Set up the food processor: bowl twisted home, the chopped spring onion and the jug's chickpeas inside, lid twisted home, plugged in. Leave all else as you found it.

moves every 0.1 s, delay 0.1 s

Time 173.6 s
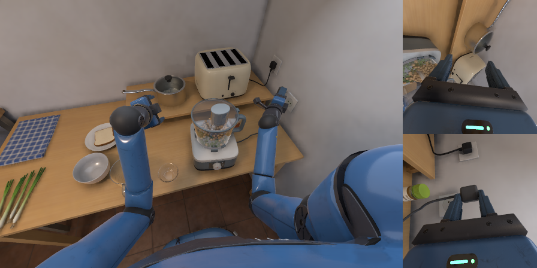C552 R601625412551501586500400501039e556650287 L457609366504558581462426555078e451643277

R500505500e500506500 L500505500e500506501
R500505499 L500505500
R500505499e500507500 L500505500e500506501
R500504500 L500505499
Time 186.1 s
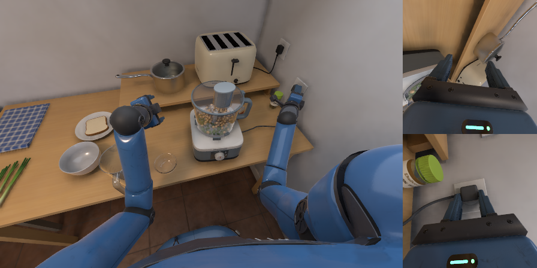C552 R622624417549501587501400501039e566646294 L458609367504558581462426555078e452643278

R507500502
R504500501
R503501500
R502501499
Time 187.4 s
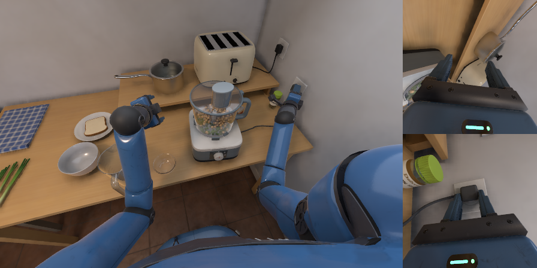C552 R620624417551500586500400500039e564647294 L457609366504558581462426555078e451643277

hold
hold
R499500500500500500521
hold
hold
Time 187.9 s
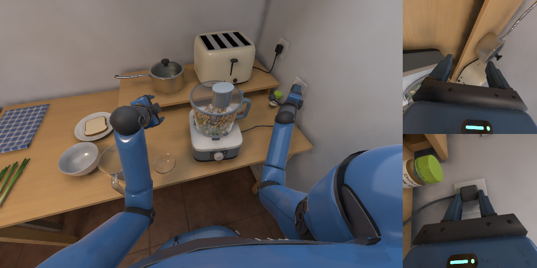C552 R620624417551500586500400500039e564647294 L457609366504558581462426555078e451642277

hold
hold
hold
hold
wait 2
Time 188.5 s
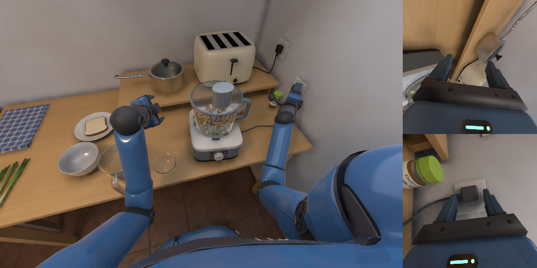C552 R620625417551500586500400500060e564647294 L457609366504558581462426555078e451642277

hold
R501499500
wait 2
R498500497
R495501493
R492501488
R490499484
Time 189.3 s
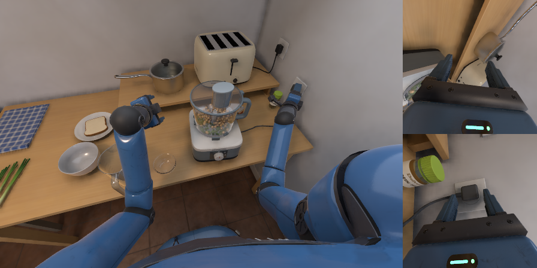C552 R619625415551501586500400501060e563647293 L457609366504558581462426555078e451642277

R489498479
R488496476
R487493477
R488490478
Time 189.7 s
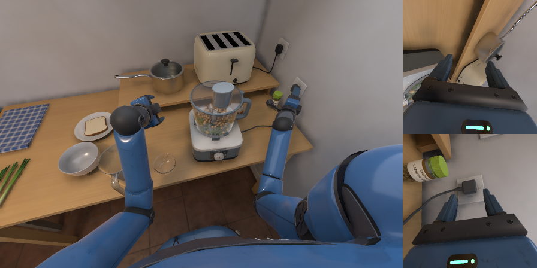C552 R614624407551500586500400500060e560651285 L457609366504558581462426555078e451642277

R488488479
R488488479
R489489481
R491491484
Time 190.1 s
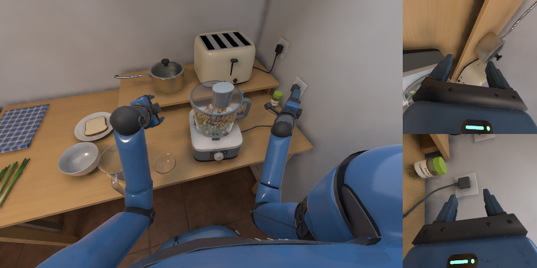C552 R609619397551500586500400501060e557653277 L457609366504558581462426555078e451642277

R493493489
R496496494
R498498497
hold
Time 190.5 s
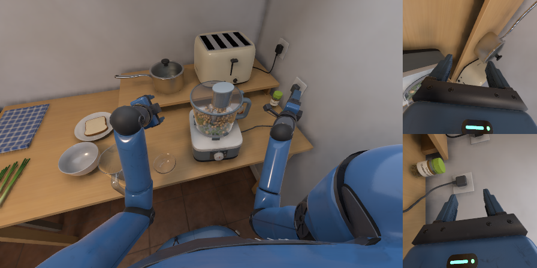C552 R605616392551500586500400500060e555654274 L457609366504558581462426555078e451642277

hold
hold
hold
hold
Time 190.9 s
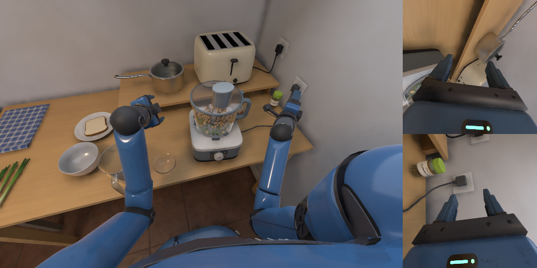C552 R605616392551500586500400500060e555654273 L457609366504558581462426555078e451642277

hold
hold
hold
hold
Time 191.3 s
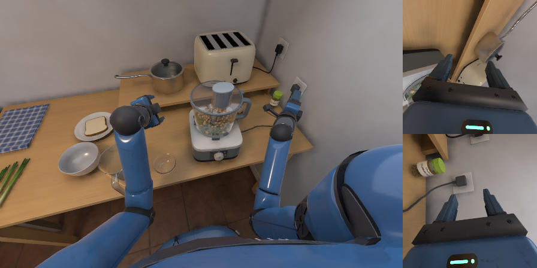C552 R605616392551500586500400500060e555654273 L457609366504558581462426555078e451642277

done
